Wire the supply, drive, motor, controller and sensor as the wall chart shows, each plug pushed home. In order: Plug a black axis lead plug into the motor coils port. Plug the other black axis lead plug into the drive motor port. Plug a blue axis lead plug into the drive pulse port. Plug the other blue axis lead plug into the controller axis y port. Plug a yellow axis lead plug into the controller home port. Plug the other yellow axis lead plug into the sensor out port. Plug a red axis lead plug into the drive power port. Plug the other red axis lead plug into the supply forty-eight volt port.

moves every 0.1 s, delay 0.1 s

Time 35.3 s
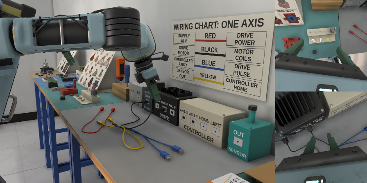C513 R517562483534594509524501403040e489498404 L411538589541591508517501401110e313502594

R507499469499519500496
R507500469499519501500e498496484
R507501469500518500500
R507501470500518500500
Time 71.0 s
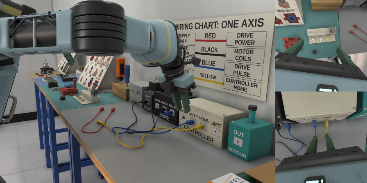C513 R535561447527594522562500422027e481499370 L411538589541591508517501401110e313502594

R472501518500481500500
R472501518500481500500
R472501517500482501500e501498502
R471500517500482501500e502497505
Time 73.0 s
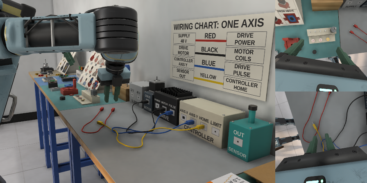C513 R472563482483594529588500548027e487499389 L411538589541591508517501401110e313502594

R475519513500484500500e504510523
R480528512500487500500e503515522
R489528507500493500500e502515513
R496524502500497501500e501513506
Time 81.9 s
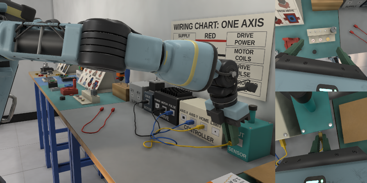C513 R566576415529594516547501412011e483507374 L411538589541591508517501401110e313502594

hold
R505499504
R508499505
R509499506
R510500506
R508500506
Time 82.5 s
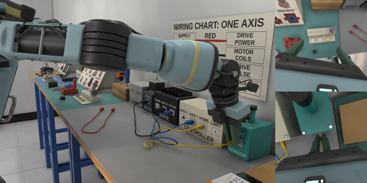C513 R567576415528595516547501412011e484507377 L411538589541591508517501401110e313502594

R507500505
R504499503
R501499501
R500499501
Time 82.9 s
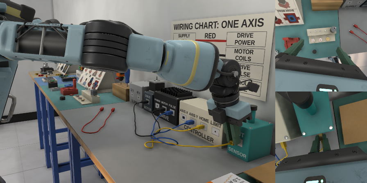C513 R568576415528595516547501412011e484507377 L411538589541591508517501401110e313502594

R500499501
hold
R500499501501500499516
hold
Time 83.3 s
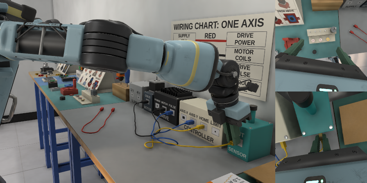C513 R568576415529594516547501412011e484507375 L411538589541591508517501401110e313502594

R500500500
hold
hold
R500500500
hold
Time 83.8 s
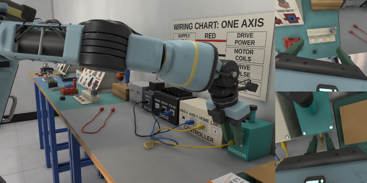C513 R568576416530594517547501412027e483507375 L411538589541591508517501401110e313502594

hold
R494490497
R488479495
R481471496500499500500
R476470500500497500500
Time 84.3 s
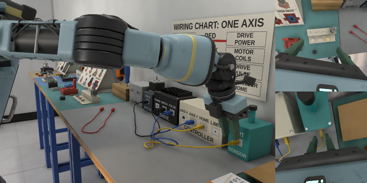C513 R564570414530594517547501412027e482505371 L411538589541591508517501401110e313502594

R471475513500495501500e489485482
R466484527500493501500
R465493538500491500500
R466500542499490500500
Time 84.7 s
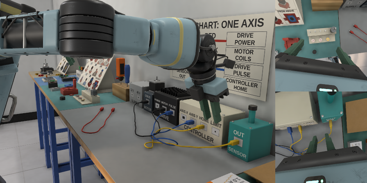C513 R551561422529594519555501416027e477499363 L411538589541591508517501401110e312502594

R466501545500490501500
R466501546500490501500e507497512
R468502545500489500500e508495515
R469502545500489500500
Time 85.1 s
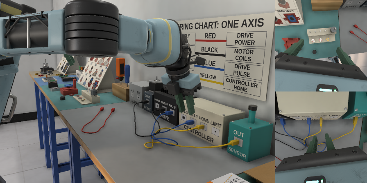C513 R536561441525594523567500426027e479499365 L411538589541591508517501401110e313502594

R468501545500490500500
R466501545500490501500
R466500545501490501500e510496525
R467500545501490500500e510495528
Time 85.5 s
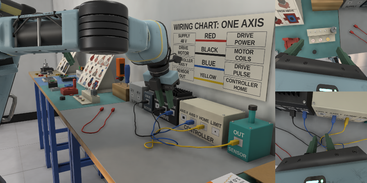C513 R522562461521594526577500437027e483498374 L411538589541591508517501401110e313502594

R468500544500489500500e510497531
R469500544500489500500e509498533
R468500544500490500500e508498535
R467501544500490500500e506498536
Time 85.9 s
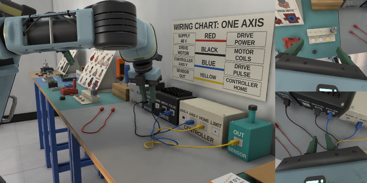C513 R508562480517594530586500450027e487497387 L411538589541591508517501401110e313502594

R466502545500490500500e505500540
R466500547500490500500e503500542
R466501546500490500500e501502542
R467498545501490500500e498500542
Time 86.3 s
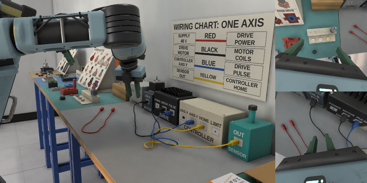C513 R493562500512594531593500463027e489496405 L411538589541591508517501401110e313502594

R468500544500490500500e495500543
R468501543500490500500e493502543
R469504543500490500500e491505542
R471509540500490500500e489508540
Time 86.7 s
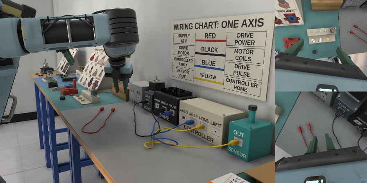C513 R479562519507594533598500478027e487496424 L411538589541591508517501401110e313502594

R476518533501492500500e489512533
R483527524501494500500
R491530513
R497525505
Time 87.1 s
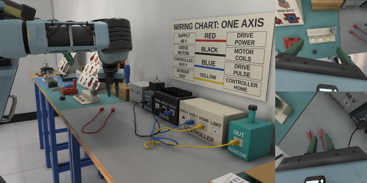C513 R470571532504594533599500489027e483502439 L411538589541591508517501401110e313502594

R499516501
R499507500
R499502500
R499502500
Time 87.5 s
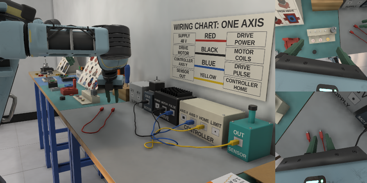C513 R470577533504594534599500489027e482507441 L411538589541591508517501401110e313502594

hold
hold
hold
R500506500
R500514500
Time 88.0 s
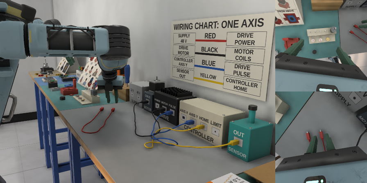C513 R469578533504594534599500489027e482507441 L411538589541591508517501401110e313502594

R499518500
R500518500500501500500
R500516500e499506503
R499512500e499503503
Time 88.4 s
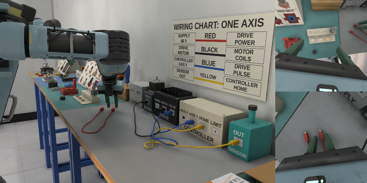C513 R469584533504594534599500488027e481511442 L411538589541591508517501401110e313502594

R499506500
hold
R500501500
R500500500500500500473
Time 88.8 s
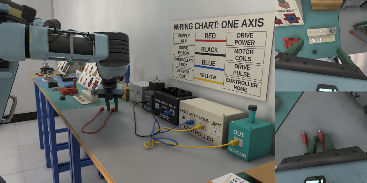C513 R469588533504594534599500488027e481512443 L411538589541591508517501401110e313502594

hold
R500500500
hold
hold
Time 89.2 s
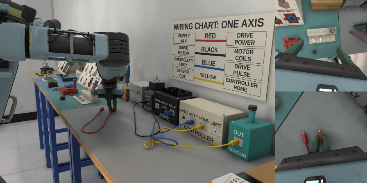C513 R469588533504594534599500488012e481512443 L411538589541591508517501401110e313502594

hold
R501490500500501500500
R502478499500502500500
R503467497500504500500
R505462495500506500500
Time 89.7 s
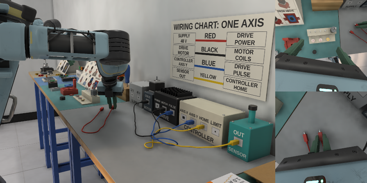C513 R469583533505594534599500486012e481510442 L411538589541591508517501401110e313502594

R510460491500509500500e505474489
R514463487500513500500e505474487
R519472483500516500500e505480484
R521482481499517501500e505487484
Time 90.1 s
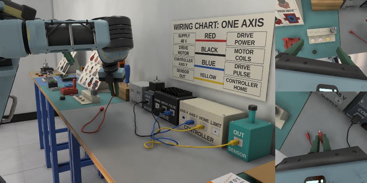C513 R473567529510594533596500473012e484499437 L411538589541591508517501401110e313502594

R522490480499517500500e505492483
R522497480500517500500e504494485
R522499479500517500500
R522501478500518500500
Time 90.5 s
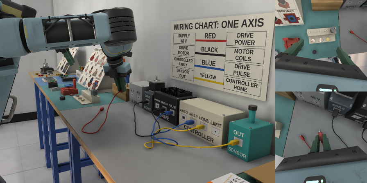C513 R483561521517594530586500449012e486495430 L411538589541591508517501401110e313502594

R522502478500518500500
R523502479500517500500
R524506481499517500500
R526511482499517500500
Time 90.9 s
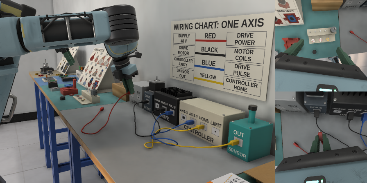C513 R492562511524594524570501428012e487495423 L411538589541591508517501401110e313502594

R526517488500515499500
R524523495500512499500e500510503
R519525502500508500500e499512510
R516523506500505500500e498513511
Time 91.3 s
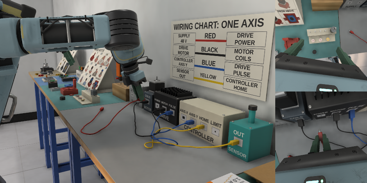C513 R503569506529594518552500414012e488499422 L411538589541591508517501401110e313502594

R514517508e498511511
R514508508
R509504505
R504501504
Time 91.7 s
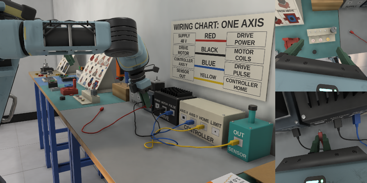C513 R510577509530594516548500412012e487503427 L411538589541591508517501401110e313502594

R501500502
hold
hold
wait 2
R502500499
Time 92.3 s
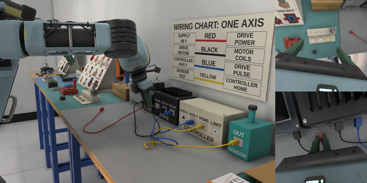C513 R511577510530594516548500412012e487504428 L411538589541591508517501401110e313502594

R504500498
R505500498
R505500499
R505500501
